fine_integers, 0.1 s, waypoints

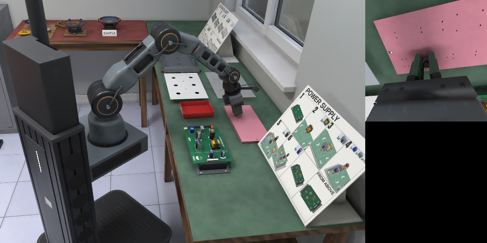R 577 -262 38, 25 -20 -95, -63 -78 0, 14. Base. Camera -571 -924 790, 64 55 -53, 67 -74 5
57695,-26237,3821,28243,-9956,4701,1438,0,0,0

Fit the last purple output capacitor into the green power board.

57694,-26238,4820,28242,-9957,4703,39,-20,-2,7
